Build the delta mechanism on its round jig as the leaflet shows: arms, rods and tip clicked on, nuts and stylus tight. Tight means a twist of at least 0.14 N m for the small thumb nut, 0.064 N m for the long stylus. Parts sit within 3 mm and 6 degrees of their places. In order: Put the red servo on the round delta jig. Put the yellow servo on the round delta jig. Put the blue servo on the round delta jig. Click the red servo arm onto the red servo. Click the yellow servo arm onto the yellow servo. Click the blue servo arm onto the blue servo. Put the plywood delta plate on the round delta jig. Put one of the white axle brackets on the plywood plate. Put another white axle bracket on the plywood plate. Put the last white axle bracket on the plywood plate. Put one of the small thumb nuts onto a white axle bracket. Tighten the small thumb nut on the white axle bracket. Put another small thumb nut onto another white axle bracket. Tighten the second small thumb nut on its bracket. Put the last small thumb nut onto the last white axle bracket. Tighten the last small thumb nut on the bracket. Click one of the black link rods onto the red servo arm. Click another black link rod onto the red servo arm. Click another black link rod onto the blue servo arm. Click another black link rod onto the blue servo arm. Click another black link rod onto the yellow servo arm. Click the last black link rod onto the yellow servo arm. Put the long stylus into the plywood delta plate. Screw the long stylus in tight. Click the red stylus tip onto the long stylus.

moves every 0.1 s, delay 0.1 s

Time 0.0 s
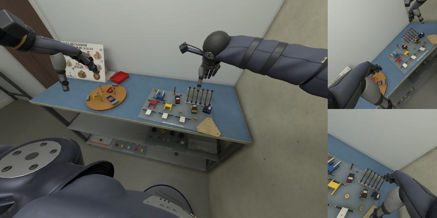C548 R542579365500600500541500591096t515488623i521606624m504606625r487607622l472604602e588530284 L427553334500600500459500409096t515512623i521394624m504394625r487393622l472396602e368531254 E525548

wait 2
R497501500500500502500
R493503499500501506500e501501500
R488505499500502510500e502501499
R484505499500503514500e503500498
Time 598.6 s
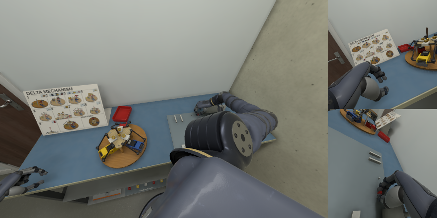C546 R564661395492600502404492526004t515536624i524555625m506554625r490540563l479539557e591585319 L361641282527588538520534408016t515469624i524438625m506437625r490460566l479461559e394600175 E445546

hold
Rt501510497r500500497l500500498
R500498500t501511497r500500497l500500498
R500489500
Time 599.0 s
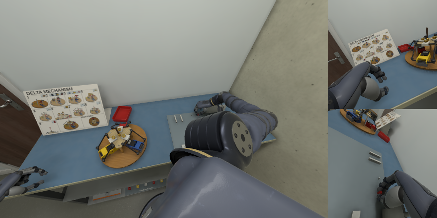C546 R564660395492600502404492527003t516536624i524555625m506554625r491540560l479539554e591585319 L361641282527588538520534408016t515469624i524438625m506437626r490460566l479461559e394600175 E445546

R499476500m499494497r500501497l500501498
R496462498
R491452495
R483450492r499501499l500501499
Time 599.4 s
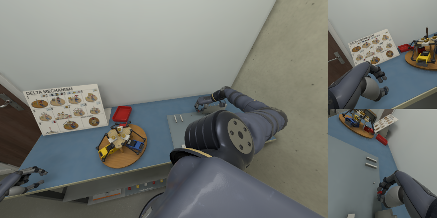C546 R563648394492600502404492526003t516537624i524555625m506554625r491541557l479540552e594581316 L361641282527588538520534408016t515469624i524438625m506437625r490460566l479461559e394600175 E445546

R476454489t501512496i498494498
R467462485t501513495i498493497m500494497r499501499l500501499
R460470482t501514495r500502499l500501499
R456478480t501511496i499493498m500495498
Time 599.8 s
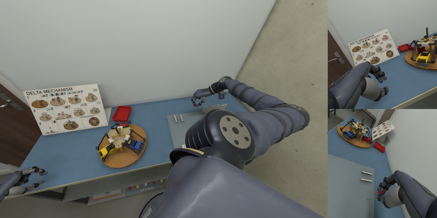C546 R551630389492600502404492527002t516537624i524555625m506553625r490542556l478541551e600572311 L361641282527588538520534408016t515469624i524438625m506437626r490460566l479461559e394600175 E445546

R453485479t500509497i499494498
R452490478t500508497m500496498
R451492477i498495498
R451492477t500509497
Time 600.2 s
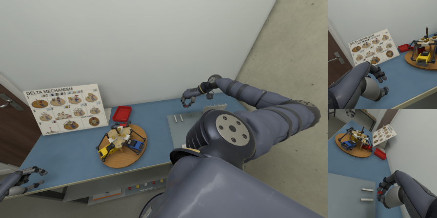C546 R530623380492600502404492527003t515536624i524554625m506554625r490543556l478542551e601566310 L361641282527588538520534408016t515469624i524438625m506437625r490460566l479461559e394600175 E445546

R451491478
R451491478
R451492478e490490523
R451492477e488494525
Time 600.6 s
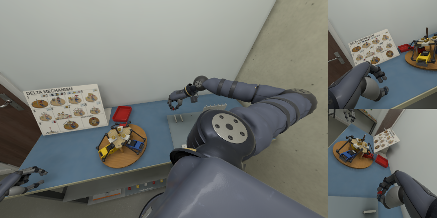C546 R509620370492600502404492526003t515536624i523555625m506553625r490543556l478542551e599560317 L361641282527588538520534408016t515469624i524438625m506437625r490460566l479461559e394600175 E445546

R451492477e483497529
R452492478
R452492478
R451492477
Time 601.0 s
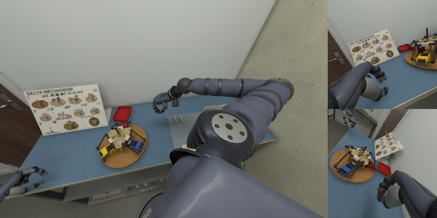C546 R488617360492600502404492526003t515536624i523555625m506553625r490543556l478542551e592558329 L361641282527588538520534408016t515469624i524438625m506437626r490460566l479461559e394600175 E445546

R451491477
R451491478
R451492478
R451492477
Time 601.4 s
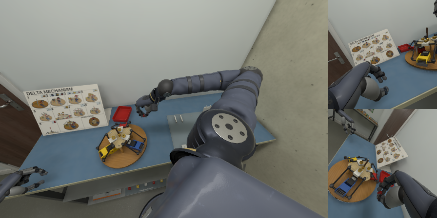C546 R466613350492600502404492526003t515536624i523555625m506553625r490543556l478542551e576556346 L361641282527588538520534408016t515469624i524438625m506437625r490460566l479461559e394600175 E445546

R451492477
R451494478
R453497478500500500500e440491520
R460502481e446493513
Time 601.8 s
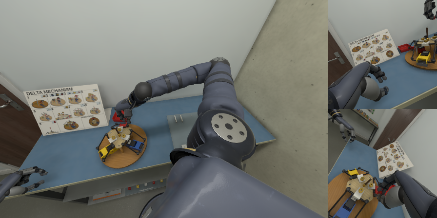C546 R445610340492600501404492526003t515536624i523555625m506553625r490543556l478542551e551553360 L361641282527589538520534408016t515469624i524438625m506437625r490460566l479461559e394600175 E445546

R469505486e460497508
R482508491e476501504
R493508496
R499506499
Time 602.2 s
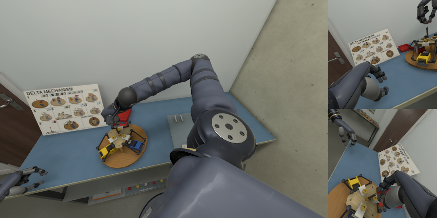C546 R434613335493600501404492526003t515536624i523555625m506553625r490543556l478542551e533551364 L361641282527588538520534408016t515469624i524438625m506437625r490460566l479461559e394600175 E445546

R500502500
hold
hold
hold
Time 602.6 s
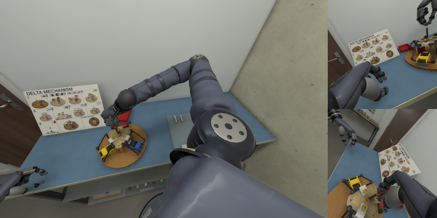C546 R433614335492600502404492526003t515536624i523555625m506553625r490543556l478542551e532552364 L361641282527588538520534408016t515469624i524438625m506437625r490460566l479461559e394600175 E445546

R500500500
R500502500m500497499
R500504500
R500505500
R500504500
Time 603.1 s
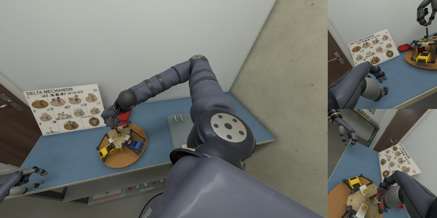C546 R433615335492600501404492526003t515536624i523555625m506554625r490543556l478542551e531552364 L361641282527588538520534408016t515469624i524438625m506437625r490460566l479461559e394600175 E445546

R500503500
Rt500510496m500496498
Rt500511496i499494498
Rt500513496i499493498m500495498
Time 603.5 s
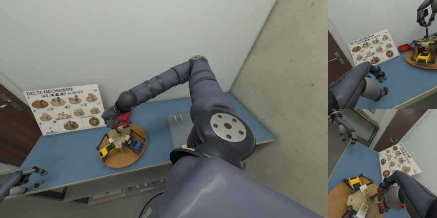C546 R433616335492600502404492526003t515536624i523555625m506554625r490543556l478542551e531553364 L361641282527588538520534408016t515469624i524438625m506437626r490460566l479461559e394600175 E445546

Rt500514495i499492497m500494497
hold
hold
R500502500t502520492i497490495m499491495
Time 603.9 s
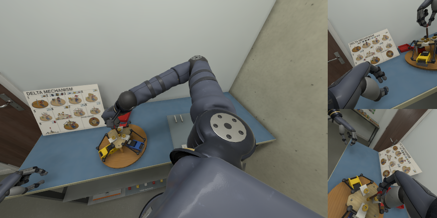C546 R433616335492600502404492526002t514537623i524554625m507554625r490543556l478542551e531553364 L361641282527588538520534408016t515469624i524438625m506437626r490460566l479461559e394600175 E445546

R500504499t503522491i497489495m499489495
R500506499
R500508500t503522491i497488495
R500511499
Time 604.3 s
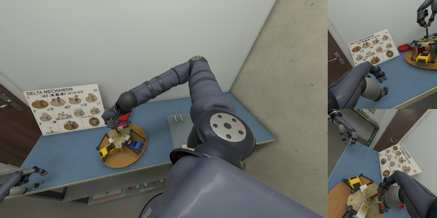C546 R433617335492600502404492526001t514538623i524554625m507553625r490543556l478542551e531553364 L361641282527588538520534408016t515469624i524438625m506437626r490460566l479461559e394600176 E445546

R500512499
R500512499
R500511499
hold
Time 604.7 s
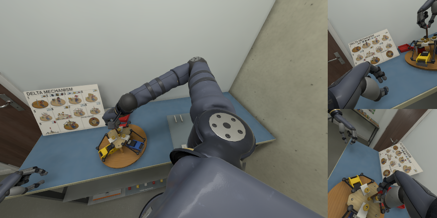C545 R433619335491600502404491526000t514538623i524553625m507553625r490543556l478542551e530554364 L360641282527588538519534408016t515469624i524438625m506437626r490460566l479461559e393600176 E445546

Ri497490496m499489494
R500504500
R500500499
R499500499
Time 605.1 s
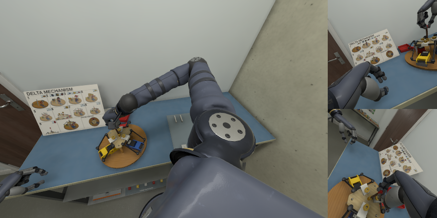C546 R433619335492600502404491526001t514538623i525554625m508553625r490543556l478542551e531554364 L360641282527588538520534408016t515469624i524438625m506437625r490460566l479461559e393600176 E445546

hold
R500500498
hold
Rt502517494i497491497m498492496
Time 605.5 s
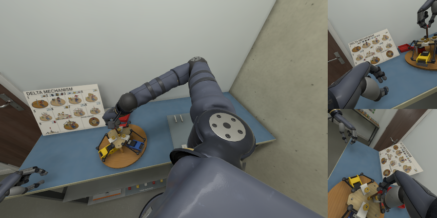C546 R433618335492600502404492526001t515538623i525554625m508553625r490543556l478542551e531554364 L361641282527588538520534408016t515469624i524438625m506437625r490460566l479461559e394600175 E445546

Rt501506498i499497499m499497499
Rt500499500i500501500m500501500
Rt500498500i500502500m501502500
Rt500497500i500503500m501503500
Rt500496500i500504500m501504500
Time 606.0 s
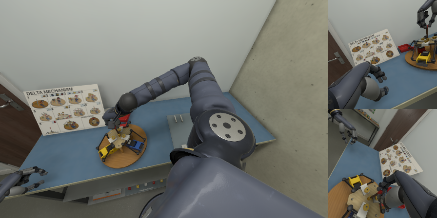C546 R433618335492600502404492526005t515536624i525556625m508555625r490543556l478542551e531554364 L361641282527588538520534408016t515469624i524438625m506437625r490460566l479461559e394600175 E445546

Rt500492500i500508500m500511500r500498504l500498504
Rt500495501i499507500m499513500r500499504l500499503
Rt500498501m498509500r500498507l501498506
Ri499501500m498502500r500500504
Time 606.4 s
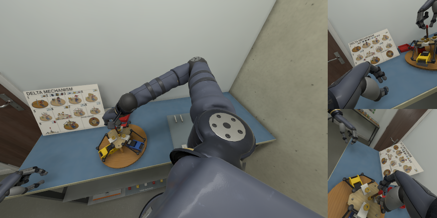C546 R433619335492600501404492526019t515529624i525563625m508564625r490542559l478540553e531554364 L361641282527588538520534408016t515469624i524438625m506437626r490460566l479461559e394600175 E445546

Rm499498500r500500504l500500503
Rr500500502l500500502
Rm500498500r500500502l500500502
Rl501499502
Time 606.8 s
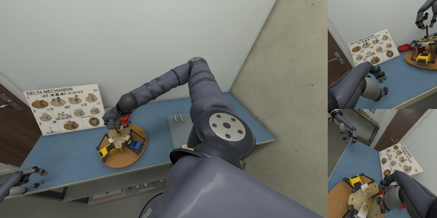C546 R433619335492600501404492526020t515530625i524564625m506565625r490541564l478540558e531554364 L361641282527588538520534408016t515469624i524438625m506437625r490460566l479461559e394600175 E445546

Rr500499501
R500498500t500496500i500504500m500504501r500499501
R500488500t500490500i500510500m500510501
R503477501r500500501
R519472504m500506500
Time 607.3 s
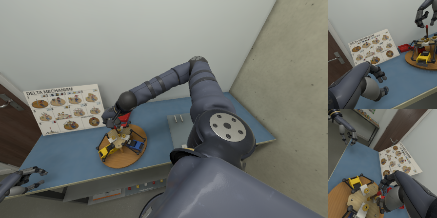C546 R433615335492600502404492526032t515524625i524570625m506571626r490540566l479539559e531553364 L361641282527588538520534408016t515469624i524438625m506437626r490460566l479461559e394600175 E445546

R537473508
R550480511
R555488511
R555494511
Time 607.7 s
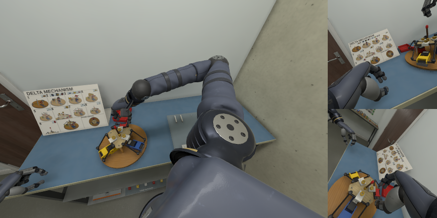C546 R450605338492600502404492526039t514520625i524574625m506574626r490540566l479539559e549552360 L361641282527588538520534408016t515469624i524438625m506437625r490460566l479461559e394600175 E445546

R555497512
R555499512e563517454
R554501511e557520449
R545505509
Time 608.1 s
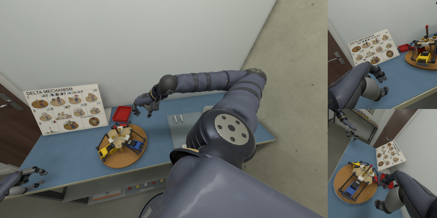C546 R474603344492600502404491526039t514520625i524574625m506574626r490540566l479539559e579557344 L361641282527588538520534408016t515469624i524438625m506437625r490460566l479461559e394600175 E445546

R534509507
R520511505
R509510503
hold
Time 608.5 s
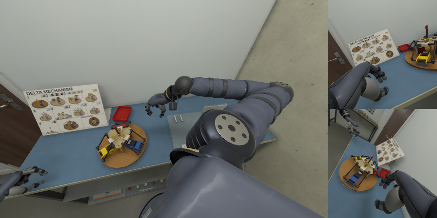C546 R486607346492600502404492526039t514520625i524574625m506574626r490540566l479539559e592561328 L361641282527588538520534408016t515469624i524438625m506437625r490460566l479461559e393600175 E445546

hold
R500500500
hold
hold
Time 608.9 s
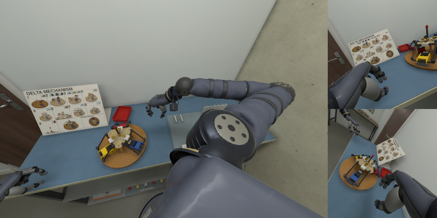C546 R487608346492600502404492526039t514520625i524574625m506574626r490540566l479539559e593561327 L361641282527588538520534408016t515469624i524438625m506437625r490460566l479461559e394600175 E445546

hold
R500500500
hold
hold
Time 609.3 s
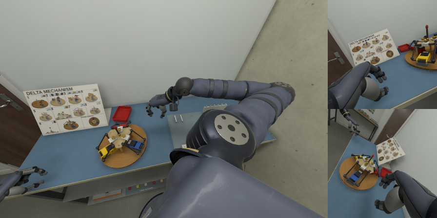C546 R487608346492600502404492526039t514520625i524574625m506574626r490540566l479539559e593561327 L361641282527588538520534408016t515469624i524438625m506437625r490460566l479461559e394600175 E445546

hold
hold
hold
hold
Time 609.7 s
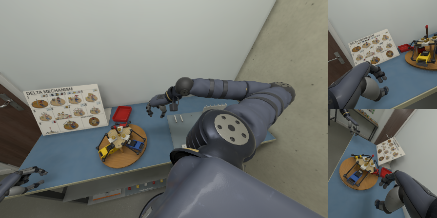C546 R487608346492600502404492526039t514520625i524574625m506574626r490540566l479539559e593561327 L361641282527588538520534408016t515469624i524438625m506437625r490460566l479461559e394600175 E445546

done
